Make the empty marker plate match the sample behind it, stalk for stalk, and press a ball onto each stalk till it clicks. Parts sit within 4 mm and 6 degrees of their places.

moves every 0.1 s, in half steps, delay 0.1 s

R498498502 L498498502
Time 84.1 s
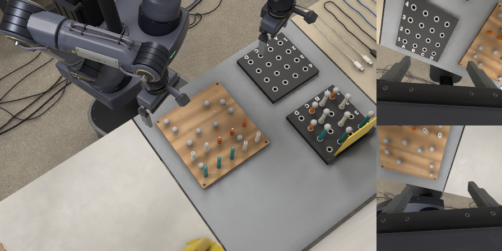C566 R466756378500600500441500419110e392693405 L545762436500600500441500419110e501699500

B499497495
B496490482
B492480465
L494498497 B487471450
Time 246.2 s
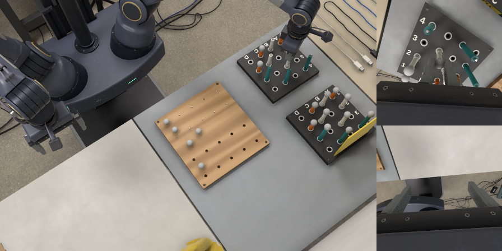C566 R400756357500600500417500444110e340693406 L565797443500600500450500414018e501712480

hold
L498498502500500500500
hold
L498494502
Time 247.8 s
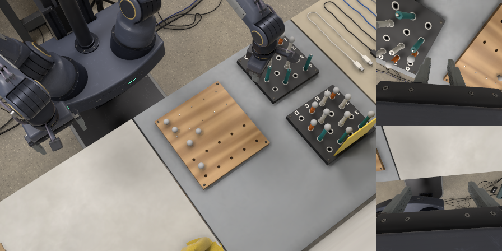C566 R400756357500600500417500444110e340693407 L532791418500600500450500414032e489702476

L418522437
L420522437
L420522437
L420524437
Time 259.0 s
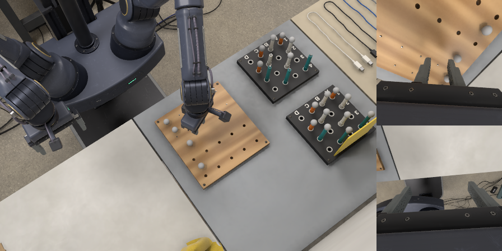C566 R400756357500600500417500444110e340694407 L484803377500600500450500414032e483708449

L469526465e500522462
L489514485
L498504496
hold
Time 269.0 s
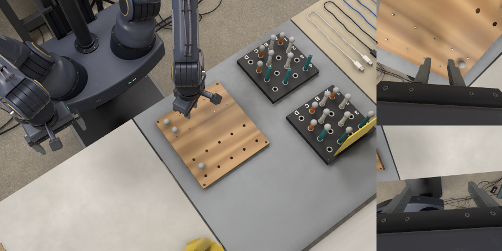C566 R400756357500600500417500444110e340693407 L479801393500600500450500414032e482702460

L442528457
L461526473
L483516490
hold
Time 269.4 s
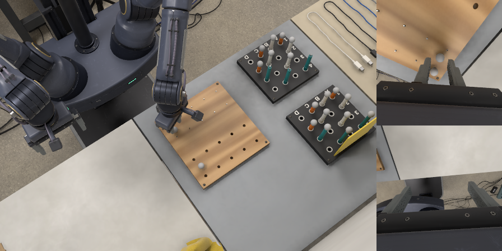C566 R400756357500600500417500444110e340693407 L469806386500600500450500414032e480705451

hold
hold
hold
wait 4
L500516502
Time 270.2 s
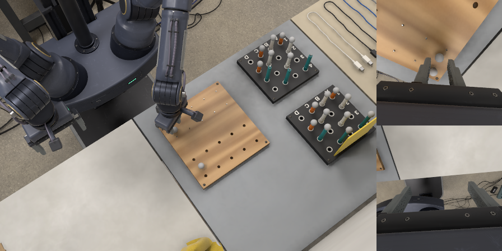C566 R400756357500600500417500444110e340693407 L470806386500600500450500414032e480705451

L502530502
L502532502
L500522502
L498510502
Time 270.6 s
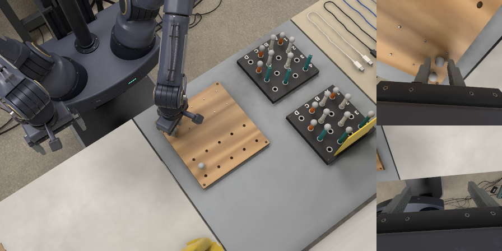C566 R400756357500600500417500444110e340693407 L470812386500600500449500414032e481707448

hold
hold
L498498502500500500468
hold
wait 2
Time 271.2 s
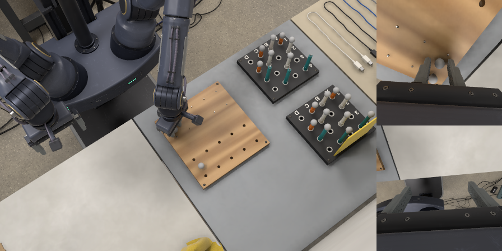C566 R400756357500600500417500444110e340693407 L470813386500600500450500414030e481707448

hold
hold
L500496502
L502480502
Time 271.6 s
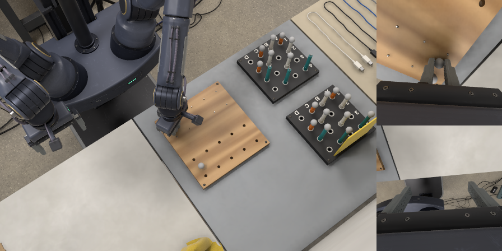C566 R400756357500600500417500444110e340693407 L470812386500600500450500414018e481707448

L504458504
L523438514
L547428526
L570438536
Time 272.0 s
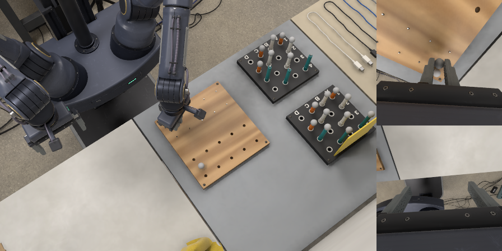C566 R400756357500600500417500444110e340693407 L475801388500600500450500414018e481703456

L581458545
L589472548
L595478549
L595484549
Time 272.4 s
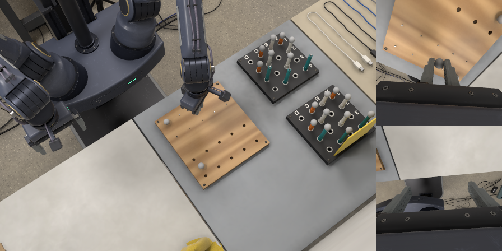C566 R400756357500600500417500444110e340693407 L494794398499600500449500414018e484701468

L591486550
L593486550
L593486550e519506526
L595486551
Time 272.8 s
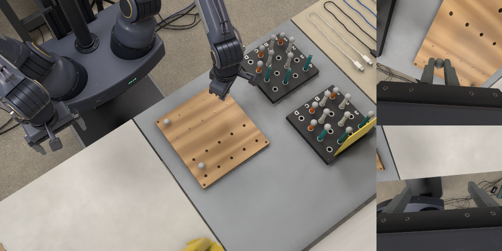C566 R400756357500600500417500444110e340693407 L515791408499600500449500414018e487701475

L593486550
L593484550
L591486548
L593486550
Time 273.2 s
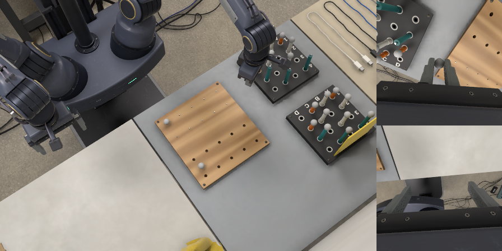C566 R400756357500600500417500444110e340693407 L535788418499600500449499414018e491704477

L593486550
L591486548
L591484550
L593486550
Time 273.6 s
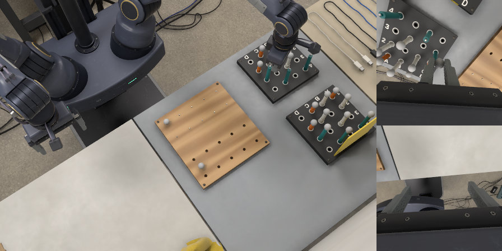C566 R400756357500600500417500444110e340693407 L556785429499600500449499414018e497709477

L593488550
L589494548
L584502544
L563516532
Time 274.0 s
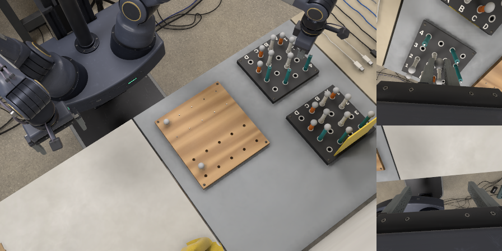C566 R400756357500600500417500444110e340693407 L578784439499600500449499414018e507719475

L536526521
L513518509
hold
hold
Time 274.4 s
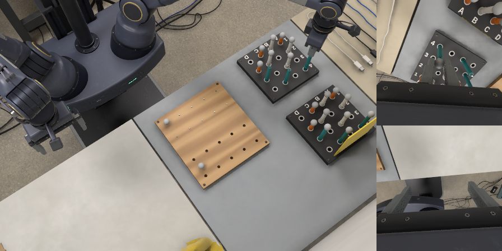C566 R400756357500600500417500444110e340693407 L581788441500600500449500414018e510723474

hold
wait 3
L496498498
hold
hold
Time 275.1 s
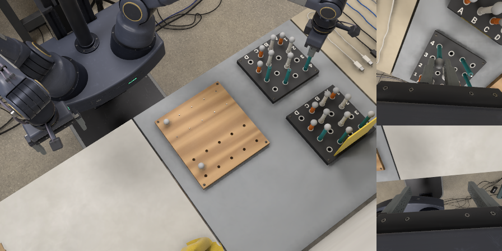C566 R400756357500600500417500444110e340693407 L581788441500600500449500414018e510723474

hold
L496504500
L496510500
L498516502
L498518502
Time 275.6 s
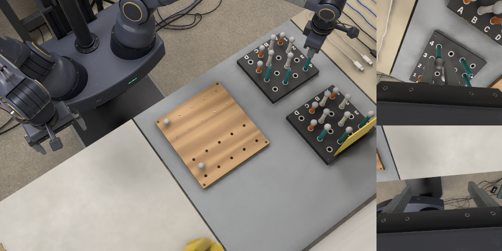C566 R400756357500600500417500444110e340693407 L580790441500600500449500414018e510723474

L498514500
L498506500
L498498500
L498492500
L498490500
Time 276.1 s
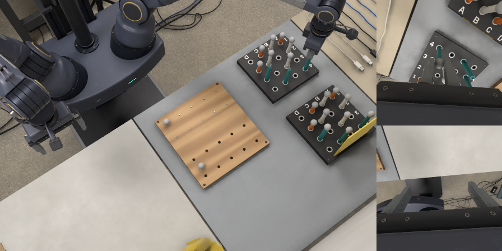C566 R400756357500600500417500444110e340693407 L580791441500600500449500414018e510723474

hold
hold
hold
L496504500
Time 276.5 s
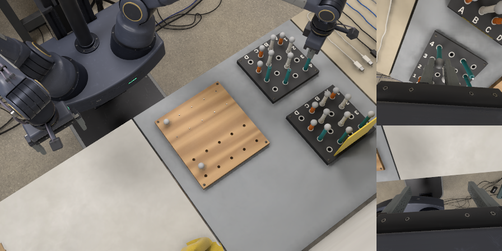C566 R400756357500600500417500444110e340693407 L580790441500600500449500414018e510723474

L496510500
L498508500
L498504500500500500514
hold
hold
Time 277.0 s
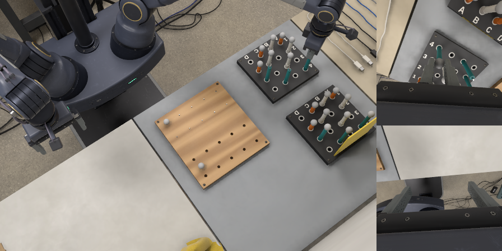C566 R400756357500600500417500444110e340693407 L580791441500600500449500414018e510723474

hold
hold
hold
L498494502
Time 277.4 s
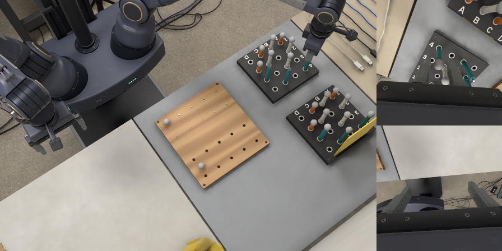C566 R400756357500600500417500444110e340693407 L580792441500600500449500414032e510723474

L498476502
L496456498
L483436486
L467430471
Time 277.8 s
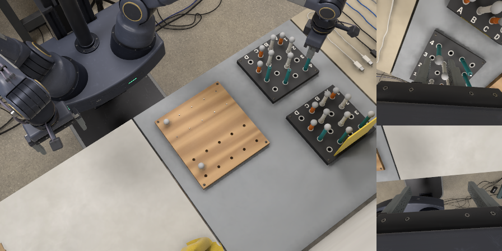C566 R400756357500600500417500444110e340693407 L579784439500600500449500414032e509721474

L445452451e476472496
L430488434e472470497
L421510425
L421518425
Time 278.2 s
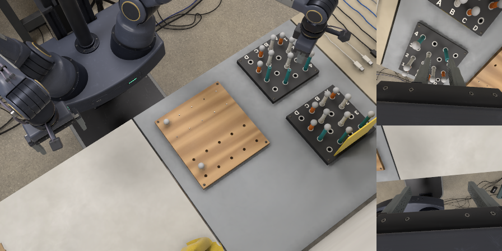C566 R400756357500600500417500444110e340693407 L566779427500600500449500414032e502714472

L423522427
L421524425
L423524427
L423522429
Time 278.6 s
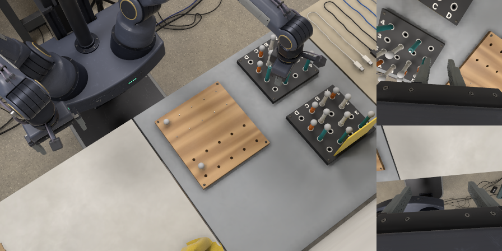C566 R400756357500600500417500444110e340693407 L549785411500600500449500414032e498711468

L421522427
L423522427
L423524425
L425522429498500500500
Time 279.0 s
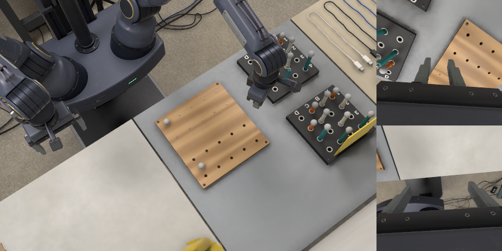C566 R400756357500600500417500444110e340693407 L532790395500600501450500414032e494711460

L423522427
L423522427
L421524427
L421524427e487522445
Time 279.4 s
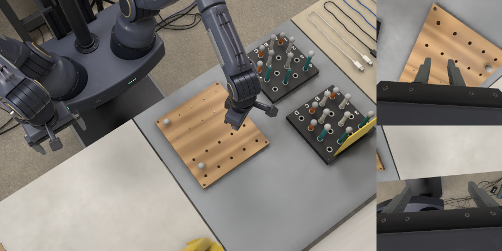C566 R400756357500600500417500444110e340693407 L515795379500600500450500414032e491713449

L423524427
L425524427
L423524427
L427526432
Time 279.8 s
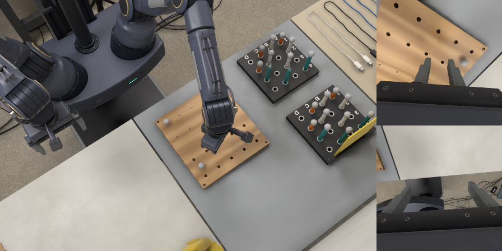C566 R400756357500600500417500444110e340694407 L499801363500600500450500414032e486718437

L445528449
L467526469
L485516487
hold
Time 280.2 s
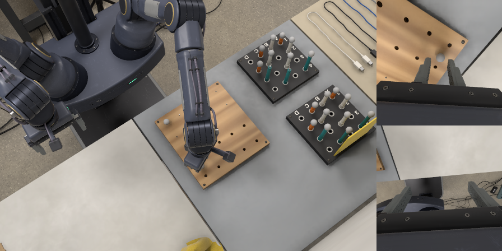C566 R400756357500600500417500444110e340694407 L490806355500600500449500414032e482723429

L500500502
hold
L500502502
L500516504
L502530504
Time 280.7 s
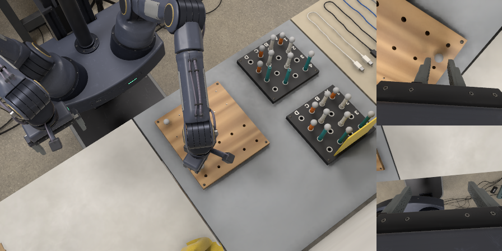C566 R400756357500600500417500444110e340694407 L490807355500600500449500414032e482723429

L502530502
L500520502
L498510502
hold
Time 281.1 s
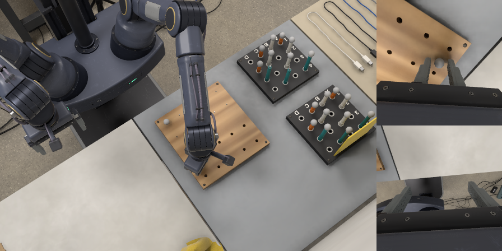C566 R400756357500600500417500444110e340694407 L491813355500600500450500414032e483725428

hold
L500498502500500500468
hold
hold
hold
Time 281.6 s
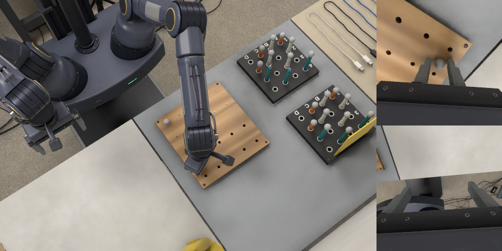C566 R400756357500600500417500444110e340694407 L491813355500600500450500414019e483725428

hold
hold
L500496502
L500480504
L505462508
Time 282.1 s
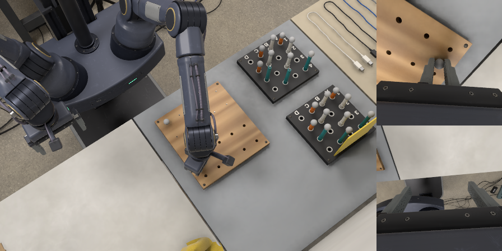C566 R400756357500600500417500444110e340694407 L491811355500600500450500414018e483724428

L527454530
L549452554
L565462570
L569472574
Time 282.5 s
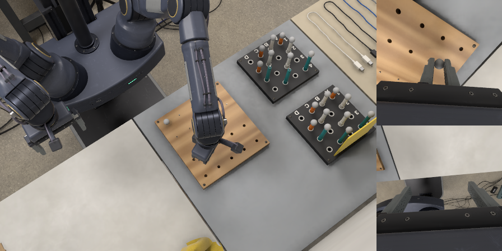C566 R400756357500600500417500444110e340694407 L500802365500600499449499414018e486718438

L571478576e532480561
L569478576
L572478578
L569478574
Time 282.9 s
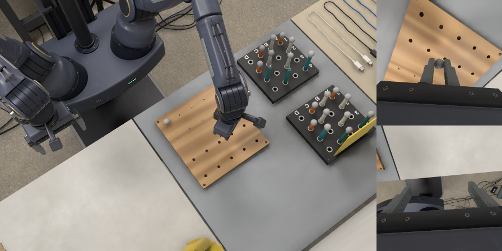C566 R400756357500600500417500444110e340693407 L516798380500600500449499414018e492713451

L572478578
L569478576
L571478576
L569480574
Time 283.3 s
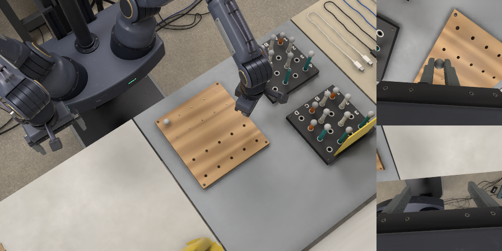C566 R400756357500600500417500444110e340693407 L531793396500600500449499414018e495710462

L570480578
L569478576
L571478576
L571478576
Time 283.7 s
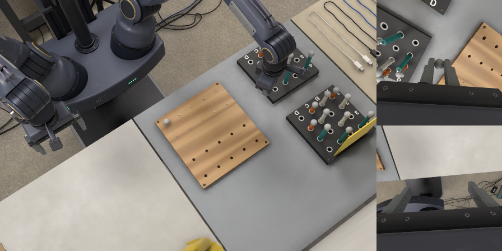C566 R400756357500600500417500444110e340693407 L547789412500600500449500414018e497710469

L567482574
L563486570
L549496556
L529506533
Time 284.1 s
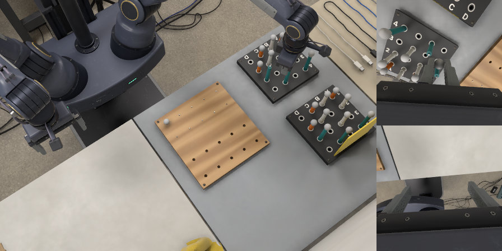C566 R400756357500600500417500444110e340693407 L561787427500600500450499414018e500712474

L513506515
hold
hold
L498498500
hold
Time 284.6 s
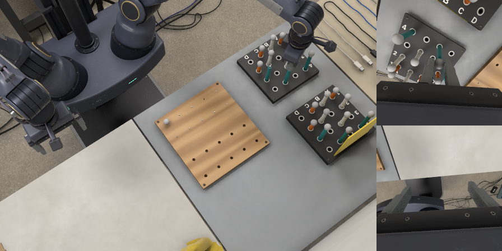C566 R400756357500600500417500444110e340693407 L563788428500600500449500414018e501713474

L498506500
L496512500
L496516500
L498516500
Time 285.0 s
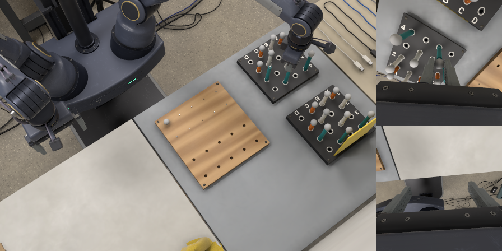C566 R400756357500600500417500444110e340693407 L562790428500600500449500414018e501713474

L498514500
L498508502
L498498502
L498490502
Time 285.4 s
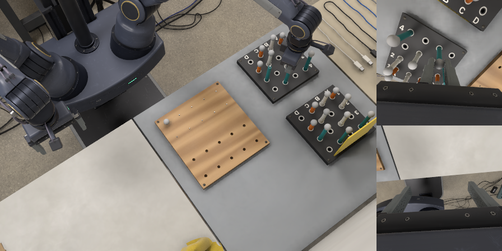C566 R400756357500600500417500444110e340693407 L562791428500600500449500414018e502713474

L498488500
hold
hold
hold
L498506502e507506505
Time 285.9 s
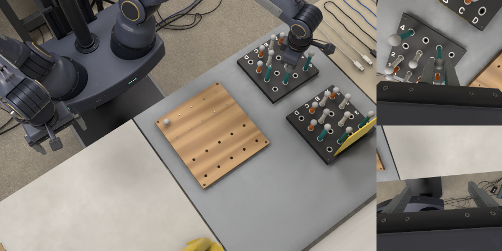C566 R400756357500600500417500444110e340693407 L562790428500600500449500414018e501713474

L498512502
hold
L498504500500500500515
L498504500500500500514
hold
